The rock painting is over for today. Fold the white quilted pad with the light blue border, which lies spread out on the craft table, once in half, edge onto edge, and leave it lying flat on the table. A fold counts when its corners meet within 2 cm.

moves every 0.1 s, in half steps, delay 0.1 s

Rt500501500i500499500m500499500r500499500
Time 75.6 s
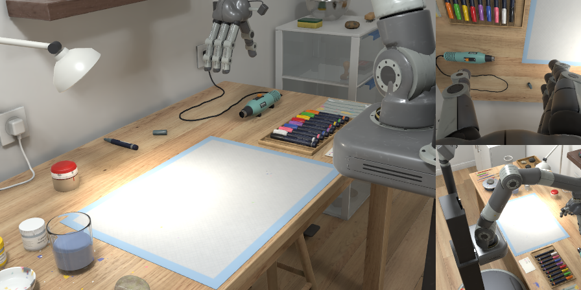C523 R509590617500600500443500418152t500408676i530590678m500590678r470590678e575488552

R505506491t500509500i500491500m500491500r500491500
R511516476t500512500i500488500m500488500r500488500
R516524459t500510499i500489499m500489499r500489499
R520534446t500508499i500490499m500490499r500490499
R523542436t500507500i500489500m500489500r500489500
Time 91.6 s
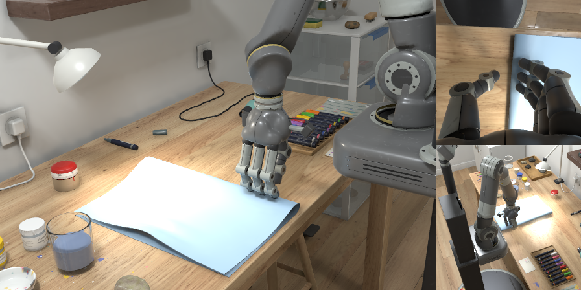C523 R524634512500600500443500418036t500469676i530529678m500529678r470528678e575481524

R494528505
R497526503
R497494503
R489460507
R473442521
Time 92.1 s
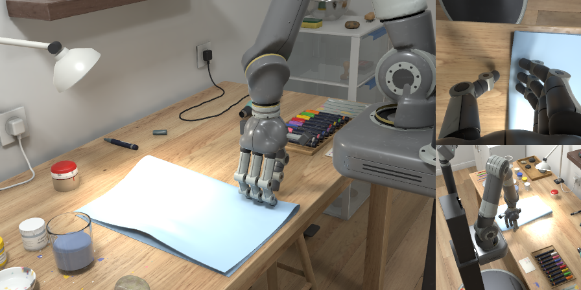C523 R523638513501600500443500418036t500469676i530529678m500529678r470528678e570483527

R452440536
R432452547
R421466554
R417480561
R415488562
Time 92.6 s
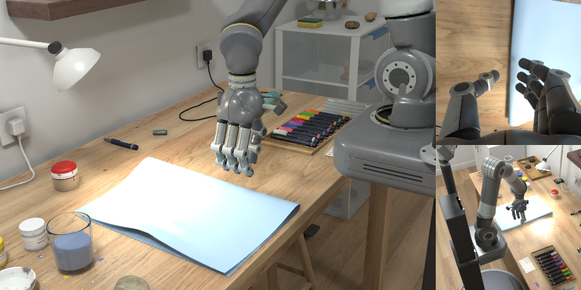C523 R509624523500600500443500418036t500469676i530529678m500529678r470528678e575482528

R415492562
R415496562
R415498562
R417504561
R426524553
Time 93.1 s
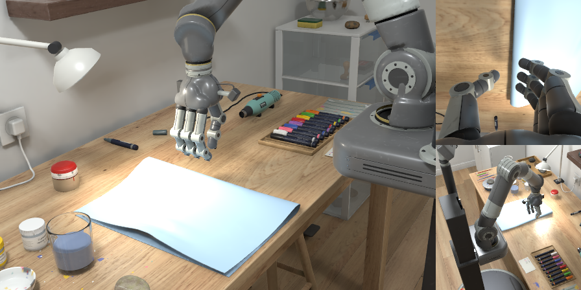C523 R485622540501600499443500418036t500469676i530529678m500529678r470528678e560489541

R439548542
R463562525
R487566509
R498554499
R501538498e484516512
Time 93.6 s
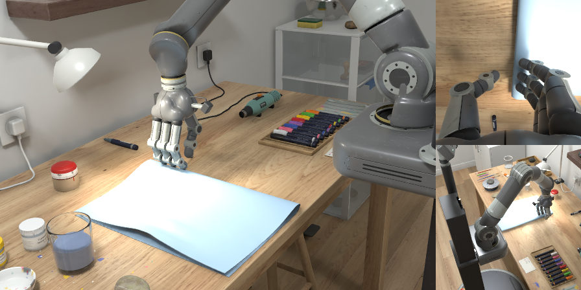C523 R472635550501600499442500418036t500469676i530529678m500529678r470528678e545501550

R502520501
hold
hold
hold
R503478497
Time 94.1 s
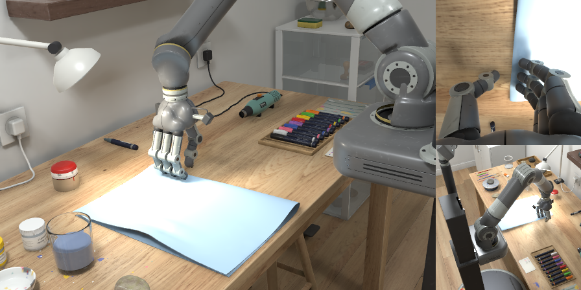C523 R472640550500600500443500418036t500469676i530528678m500529678r470528678e543503552

R506450495
R511424491
R522410488
R535406479
R546410470
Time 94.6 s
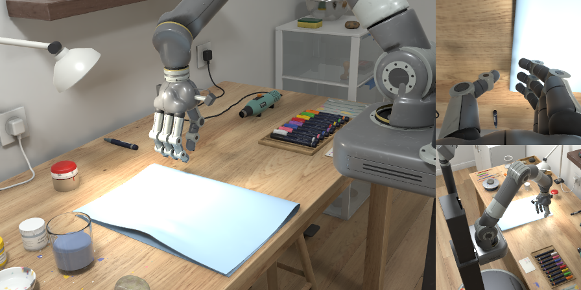C523 R474625548500600500443500418036t500469676i530529678m500529678r470529678e553495547

R561422462
R569434458
R566452459
R556470467
R530486482
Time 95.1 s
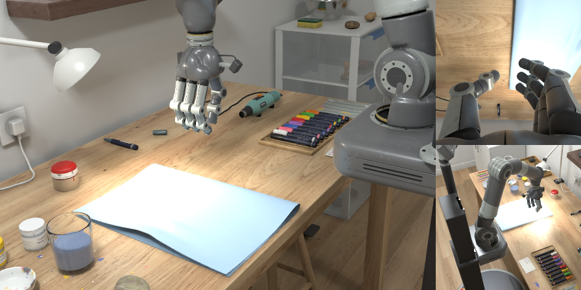C523 R490605538499600500443500418036t500469676i530529678m500529678r470529678e573483532

hold
R500500500
hold
hold
hold
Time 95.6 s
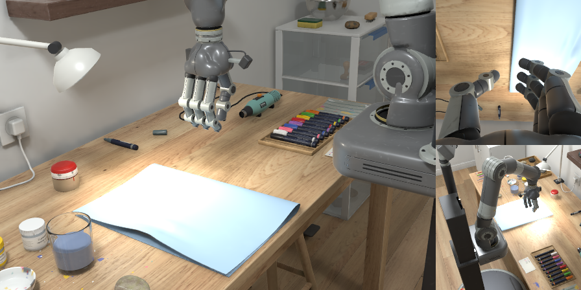C523 R494603536500600500443500418036t500469676i530529678m500529678r470529678e577481529

hold
hold
hold
hold
hold
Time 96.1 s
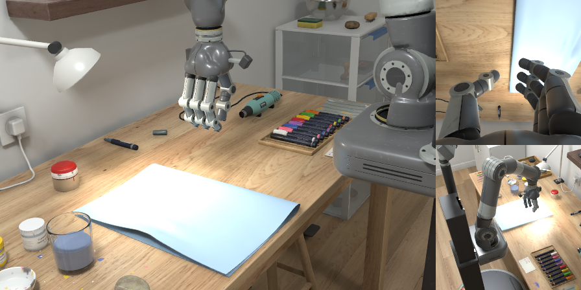C523 R494603536500600500443500418036t500469676i530529678m500529678r470529678e577481529

hold
hold
hold
hold
hold
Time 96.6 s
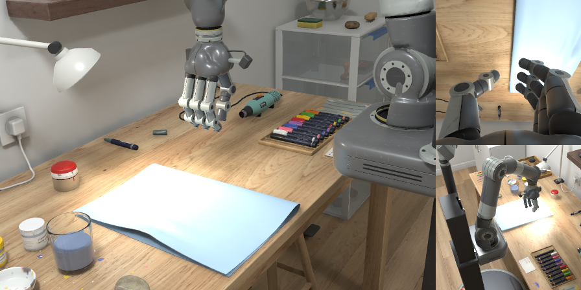C523 R494603536500600500443500418036t500469676i530529678m500529678r470529678e577481529

done
